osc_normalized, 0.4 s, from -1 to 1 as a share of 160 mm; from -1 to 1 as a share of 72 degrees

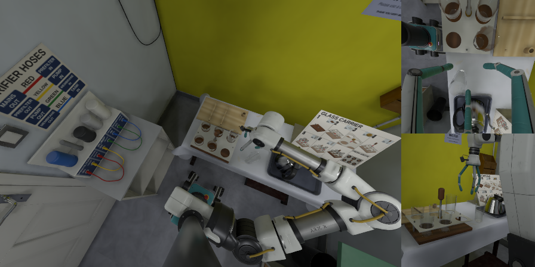R 477 -104 195, 0 1 -100, 92 -39 0, 87, tips 0 -50 199, 43 25 200, -43 25 200. Base. Camera 136 21 993, 31 18 -93, 48 -88 0

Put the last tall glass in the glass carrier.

[-0.138, -0.323, -0.059, -0.003, 0.000, -0.083, 0.00, 0.000, 0.000, 0.000, 0.000, 0.000, 0.000, 0.000, 0.000, 0.000, 0.000, 0.000, 0.000]
